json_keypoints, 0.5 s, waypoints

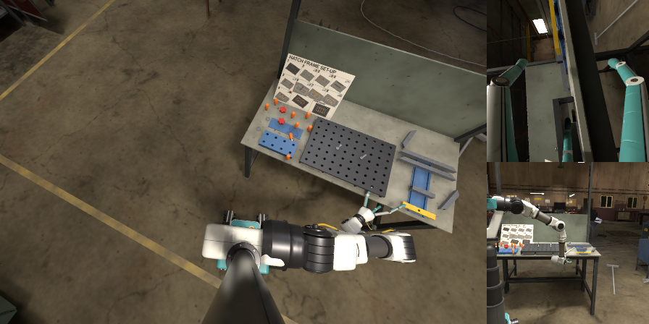R 322 -800 828, 62 -78 -5, 46 41 -79, 175, tips 0 -96 200, 84 48 199, -84 48 200. Base. Camera 31 -7 1961, 36 4 -93, 11 -99 -1
{"arm": {"points": [247.4, -706.3, 833.8, 277.0, -840.4, 904.9, 367.0, -760.0, 751.8], "thumb": [0.0, -96.2, 199.8], "index": [83.8, 47.9, 199.2], "middle": [-83.5, 48.0, 199.8]}, "base": [0.0, 0.0, 0.000]}

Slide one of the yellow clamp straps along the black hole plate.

{"arm": {"points": [262.2, -710.3, 834.1, 291.9, -844.5, 904.9, 381.8, -763.8, 752.0], "thumb": [0.0, -96.4, 199.8], "index": [83.2, 48.0, 199.0], "middle": [-83.7, 47.9, 199.7]}}
